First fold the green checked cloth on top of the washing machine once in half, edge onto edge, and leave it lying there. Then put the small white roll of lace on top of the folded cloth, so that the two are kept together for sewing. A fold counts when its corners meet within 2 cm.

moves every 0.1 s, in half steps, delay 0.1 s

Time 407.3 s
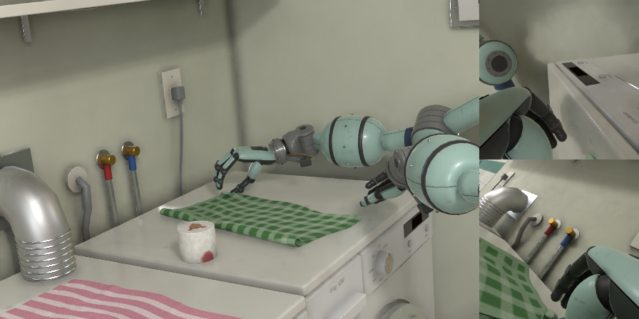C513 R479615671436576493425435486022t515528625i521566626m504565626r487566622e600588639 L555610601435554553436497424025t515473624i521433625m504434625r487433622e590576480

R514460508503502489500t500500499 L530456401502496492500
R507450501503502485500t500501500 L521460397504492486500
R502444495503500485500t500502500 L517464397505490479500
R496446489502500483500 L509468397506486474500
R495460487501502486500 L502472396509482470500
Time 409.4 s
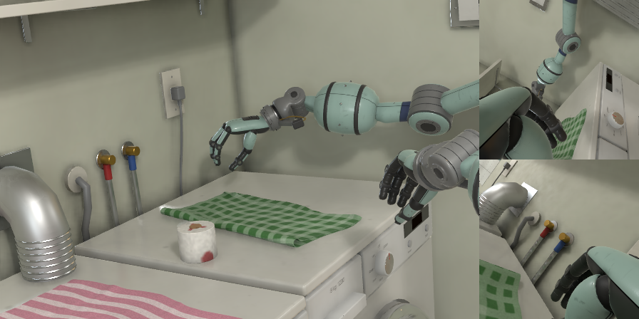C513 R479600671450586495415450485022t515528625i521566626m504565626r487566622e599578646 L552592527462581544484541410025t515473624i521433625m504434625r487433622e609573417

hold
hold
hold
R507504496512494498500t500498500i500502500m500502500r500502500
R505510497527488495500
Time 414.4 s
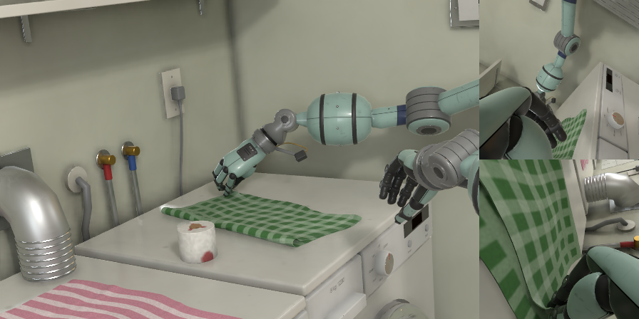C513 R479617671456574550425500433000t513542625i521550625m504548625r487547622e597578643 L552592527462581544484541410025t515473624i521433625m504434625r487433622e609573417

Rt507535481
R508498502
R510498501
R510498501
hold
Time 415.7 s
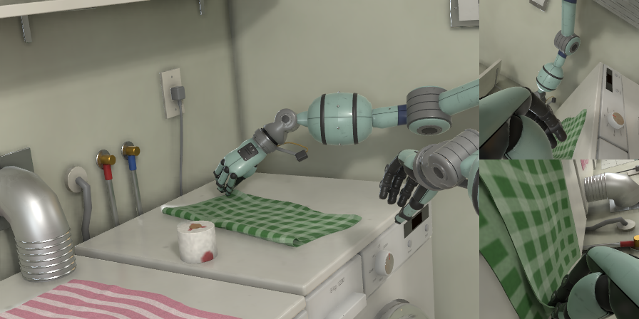C513 R479617672456574550425500433000t513546624i522548625m507552627r487547622e597578644 L552592527462581544484541410025t515473624i521433625m504434625r487433622e609573417

R509480513
R512480514
R512482514
R512486514
R509492509
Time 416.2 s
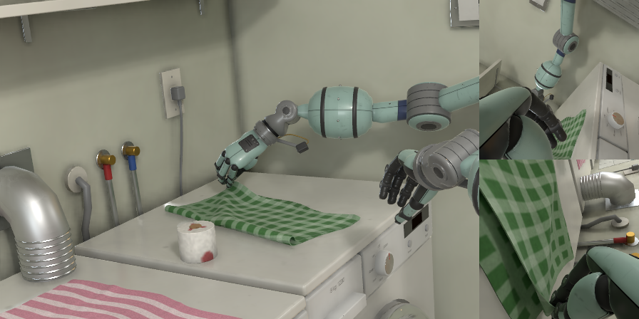C513 R480613676455574550425500433000t513546624i522548625m507552627r487547622e598576645 L552592527462581544484541410025t515473624i521433625m504434625r487433622e609573417

hold
hold
hold
hold
R510502510496500505500
R513508520492500511500
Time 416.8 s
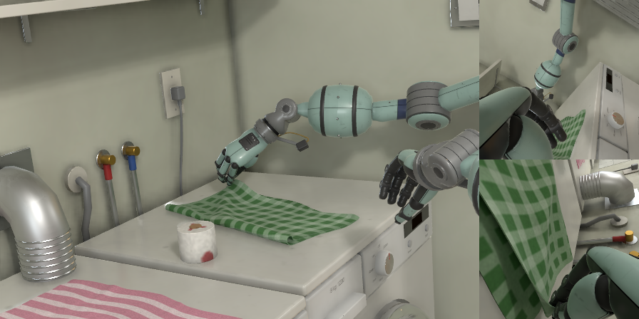C513 R480612676455574550425500433000t512547623i522548625m507553627r487547622e598575645 L552592527462581544484541410025t515473624i521433625m504434625r487433622e609573417

R519514522489500513500
R520516519487502514500
R520516516489502513500
R519516510492502511500
R515510503495500507500
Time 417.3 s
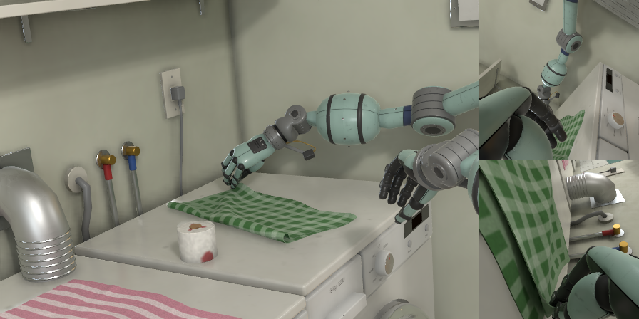C513 R483616681447573543426485434000t512547623i522547625m507553627r487547622e601579646 L552592527462581544484541410025t515473624i521433625m504434625r487433622e609573417

hold
hold
hold
Ri497480490
Rt506522489i498488494m497490495r500504500
Rt504502497i500502499m498500497r500511501
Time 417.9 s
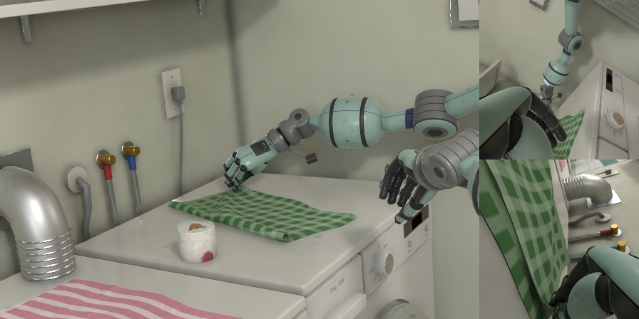C513 R483617681445573541427482434000t511547623i521547625m507553627r487548622e602580646 L552592527462581544484541410025t515473624i521433625m504434625r487433622e609573417

Rt504487501i500512502m498507499r499516502
Rt505484502i501515501m500509500r500511500
Rt505483503i501516501m499506500
Ri500508499m499503499
Rt500498500i500501500
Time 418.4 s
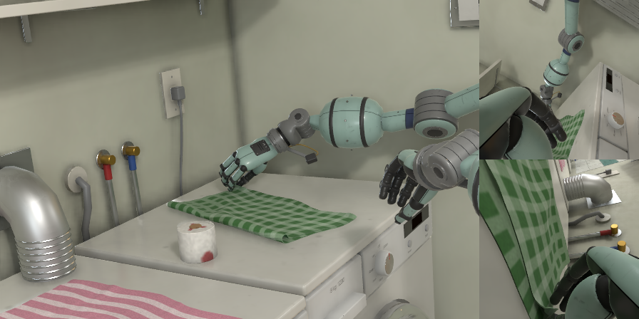C513 R483617682445573541427482434015t515531624i521562625m504561626r487562622e602580646 L552592527462581544484541410025t515473624i521433625m504434625r487433622e609573417

R509498500t499502500
R515498506501502497500
R520496512500504496500
R524496514500504491500
R522498515499504489500
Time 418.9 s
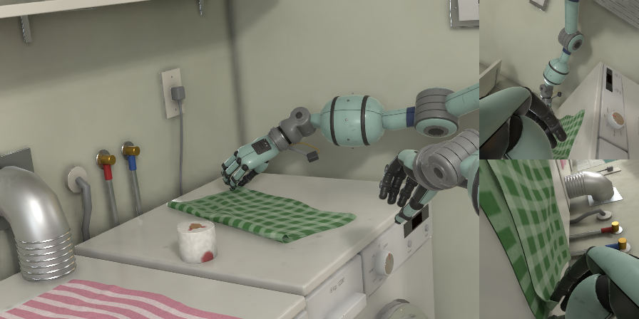C513 R485617683448574542425484435015t515532625i521562626m504561625r487562622e603580647 L552592527462581544484541410025t515473624i521433625m504434625r487433622e609573417

R518496515500504488500
R517498514499506487500
R517496514499506485500
R517496514499506485500
R517494514499506487500
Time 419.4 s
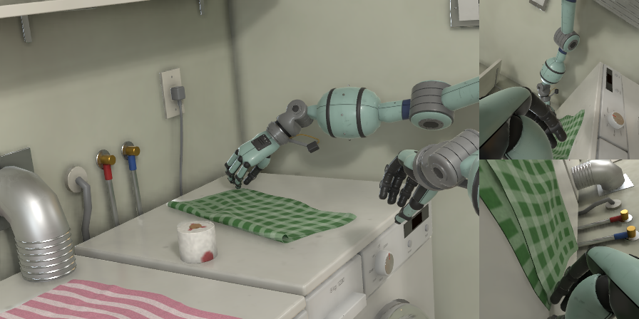C513 R488617688459580544421493439014t515532625i521562626m504561625r487562622e600576647 L552592527462581544484541410025t515473624i521433625m504434625r487433622e609573417

R516490509500504488500
R513480507
R510466501
R499450487500502500500
R492438473
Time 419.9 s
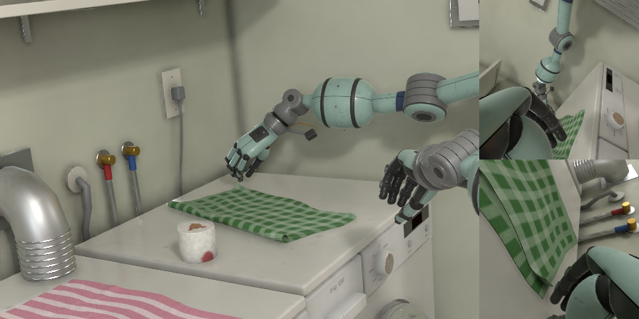C513 R489611690466583544419499441014t515532625i521562626m504561625r487562622e597570647 L552592527462581544484541410025t515473624i521434625m504434625r487433622e609573417

R485446460
R485460460
R492478473
R503492489
hold
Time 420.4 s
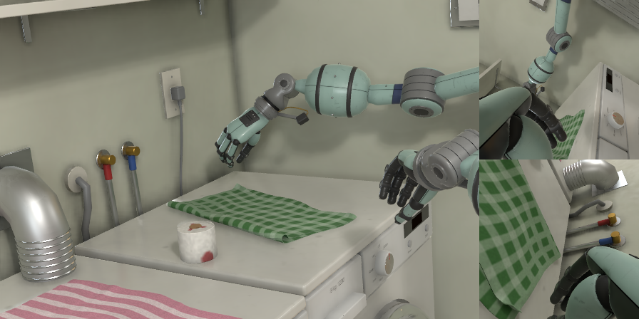C513 R485602683466583545419499441014t515532625i521562626m504562625r487562622e596568647 L552592527462581544484541410025t515473624i521434625m504434625r487433622e609573417

hold
R511518503
R514540508
R515550510 L503500501
R516546509
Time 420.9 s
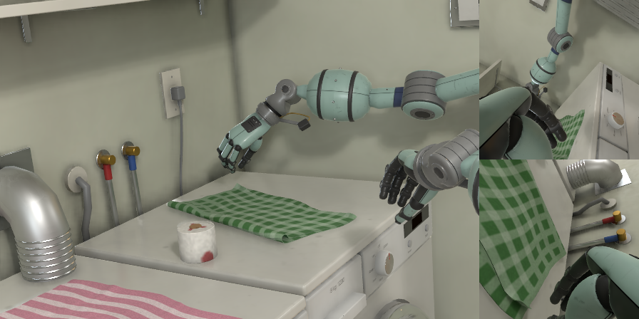C513 R486608684466583544419499441014t515532625i521562626m504561625r487562622e596569647 L552592527462581544484541410025t515473624i521433625m504434625r487433622e609573417

R516536509
R516528509
R516520507
R515516506
R514512504
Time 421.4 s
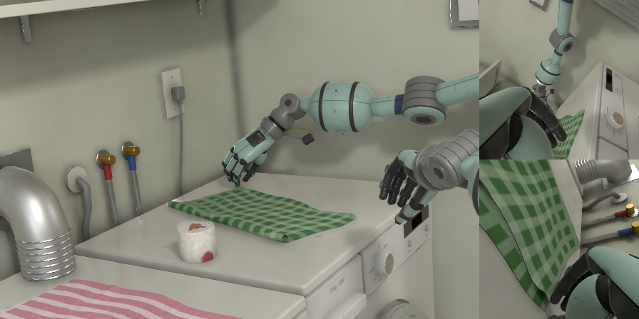C513 R488616687466583544419499441014t515532625i521562626m504561625r487562622e596572645 L552592527462581544484541410025t515473624i521433625m504434625r487433622e609573417

R512510500
R511506499
R512504498
R511504499
Ri501499500
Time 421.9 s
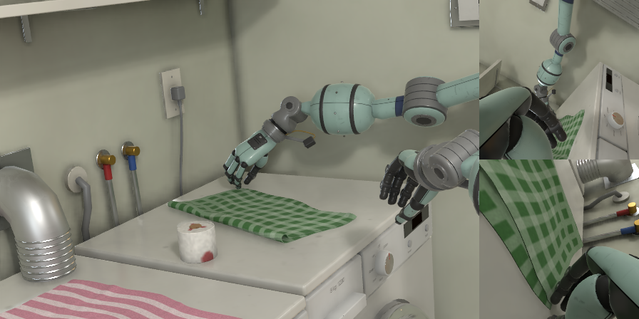C513 R488618688466583544419498441014t515532625i521562625m504561625r487562622e596573645 L552592527462581544484541410025t515473624i521433625m504434625r487433622e609573417

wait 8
Ri500501500
hold
R510498497
R510488497
R508474493
R503460489
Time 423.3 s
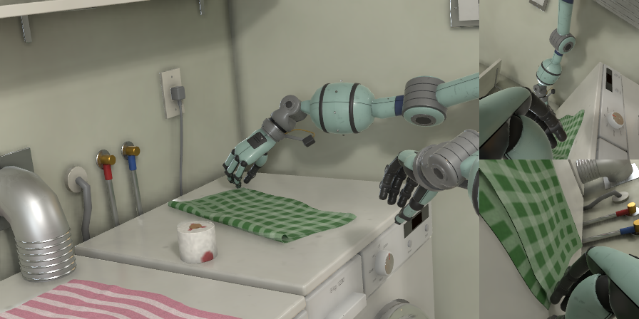C513 R488615688466583544419499441014t515532625i521562625m504561625r487562622e597572646 L552592527462581544484541410025t515473624i521433625m504434625r487433622e609573417

R500448484
R498444480
R498450480e478478489
R498462480
R503478489
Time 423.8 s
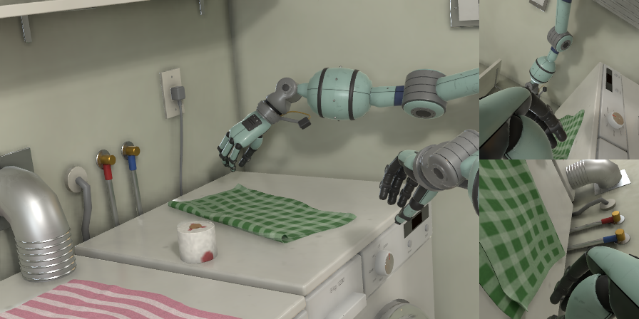C513 R486604683466583545419499441014t515532625i521562625m504562625r487562622e597569647 L552592527462581544484541410025t515473624i521433625m504434625r487433622e609573417

R506492494
hold
hold
R513522507
R517544514
R519554517
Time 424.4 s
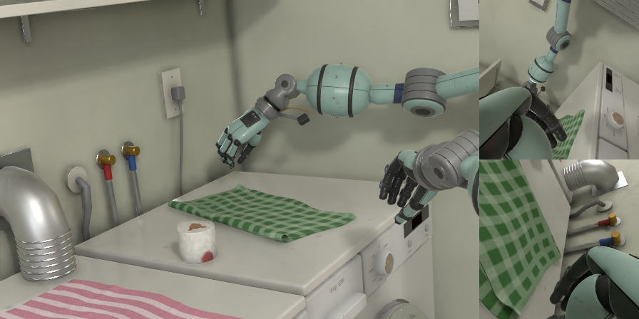C513 R486604683466583544419499441014t515532625i521562625m504562625r487562622e597568648 L552592527462581544484541410025t515473624i521433625m504434625r487433622e609573417

R518550515
R516540512
R514530508
R512520505
R513514502
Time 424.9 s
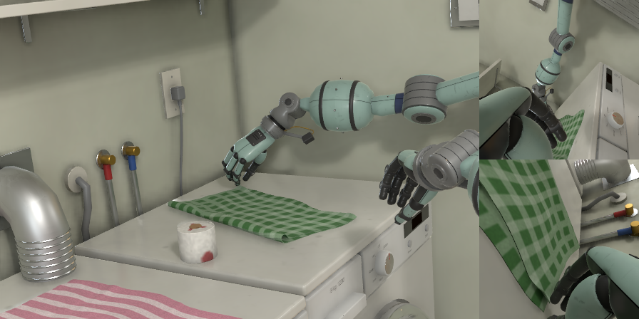C513 R488616688466583544419499441014t515532625i521562625m504562625r487562622e596572645 L552592527462581544484541410025t515473624i521433625m504434625r487433622e609573417

hold
R512504498
Ri500499500
hold
hold
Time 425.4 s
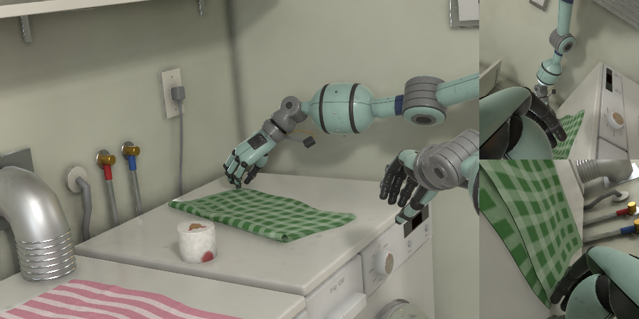C513 R488618688466583544419498441014t515532625i521561625m504562625r487562622e596572645 L552592527462581544484541410025t515473624i521433625m504434625r487433622e609573417

hold
hold
hold
hold
hold
hold
hold
hold
hold
Ri501500500
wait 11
Ri500500501
hold
hold
Ri500501500
hold
hold
hold
hold
hold
hold
hold
hold
Ri501501500
hold
hold
hold
hold
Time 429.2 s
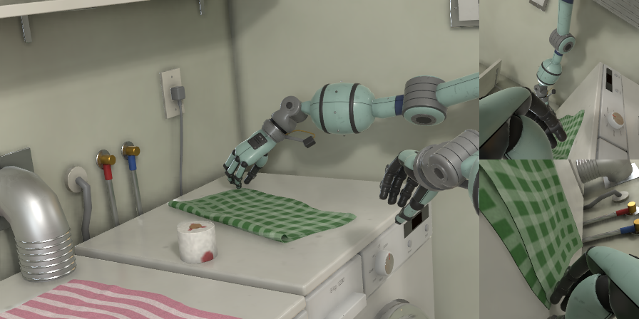C513 R488617688466583544419498441014t515532625i521561625m504562625r487562622e596572645 L552592527462581544484541410025t515473624i521433625m504434625r487433622e609573417

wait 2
R510502497
R510498497
R509488495
R507474492
R504460486i499500500
R501448481
R497444479
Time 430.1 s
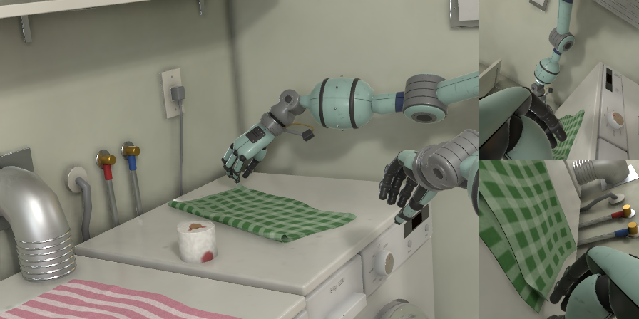C513 R488612687466583545419499441015t515532625i521562626m504562625r487562622e597571647 L552592527462581544484541410025t515473624i521433625m504434625r487433622e609573417

R497450479
R499462482
R503478489
hold
hold
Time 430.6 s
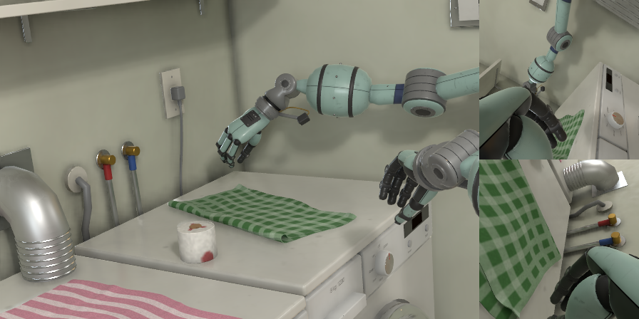C513 R486602682466583544419499441014t515532625i521562625m504562625r487562622e597568648 L552592527462581544484541410025t515473624i521433625m504434625r487433622e609573417

hold
hold
R503514505492502514500t500499500i500501500m500501500r500502500
R500528512485502527500t500497500i500502500m500503500r500503500
R508538514482502530500
R515538510482502530500
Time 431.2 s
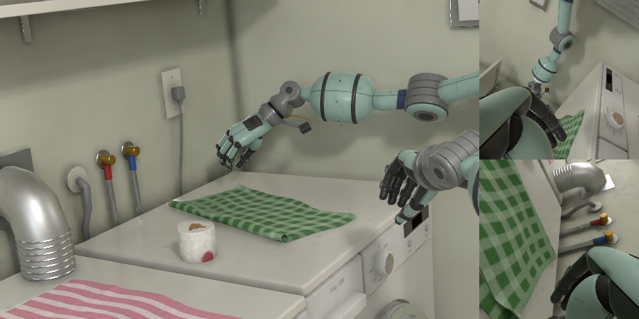C513 R484606684457581539420485442017t515531625i521563625m504563625r487564622e598571648 L552592527462581544484541410025t515473624i521433625m504434625r487433622e609573417

R516538505485502527500
R514536501488502520500
R512528498493502513500
R511522496
R509514495
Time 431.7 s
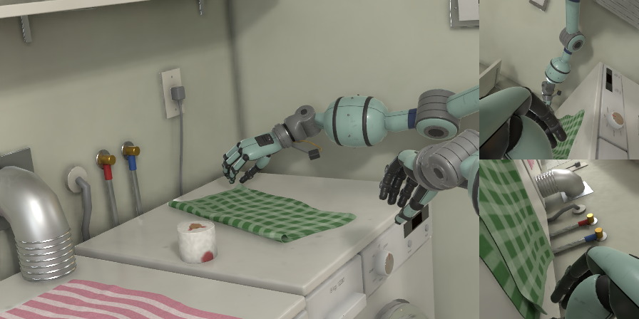C513 R485615685443576532424465445020t515529625i521564625m504564625r487565622e603581647 L552592527462581544484541410025t515473624i521433625m504434625r487433622e609573417

R508510493
hold
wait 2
Rt501505500i500496500m500496500r500496500
Rt501506500i500495500m500495500r500494500
Rt500506500i500494500m500495500r500494500
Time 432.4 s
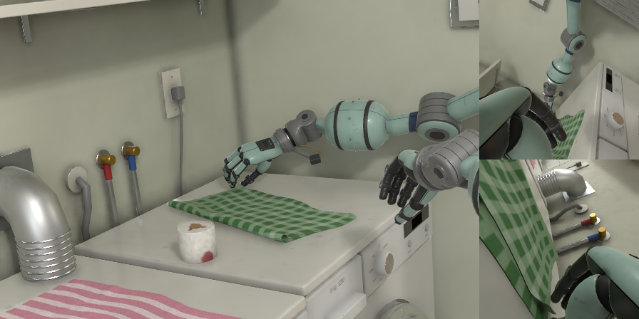C513 R485617684443576532424466445019t515530625i521563626m504564625r487564622e604582646 L552592527462581544484541410025t515473624i521433625m504434625r487433622e609573417

Rt500505500i500494500m500495500r500494500
Rt500505500i500494500m500495500r500494500
Rt500505500i500494500m500495500r500494500
Rt500505500i500494500m500495500r500494499
Rt500506500i500495499m500495500r500495499
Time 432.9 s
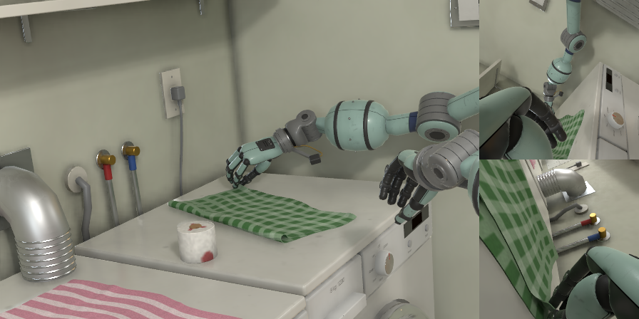C513 R485617684443576532424466445001t515539625i521554626m504556625r487554622e604582646 L552592527462581544484541410025t515473624i521433625m504434625r487433622e609573417

Rt500507500i500493499m500494500r500494500
Rt500507499m500494500
Rt501509497i500493498m501498499
Rt503526490i498484493m501493496
Rt505538482i497478489m501489494
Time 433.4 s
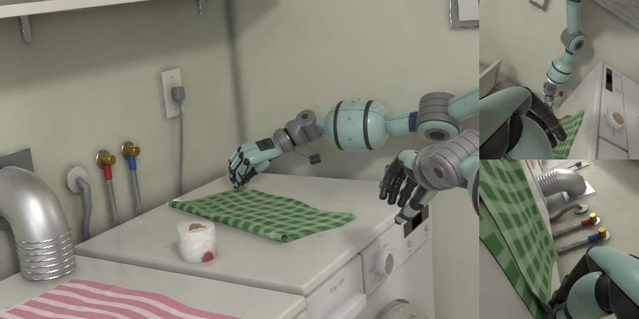C513 R485617684443576532424466445000t514541626i521551626m504549626r487547622e604582646 L552592527462581544484541410025t515473624i521434625m504434625r487433622e609573417

Rt506540479i496476488m501488494
R506494494496500502500i495479489
R506482494490502503500i495477488
R504472486481500506500t506534481
R501466481471500509500
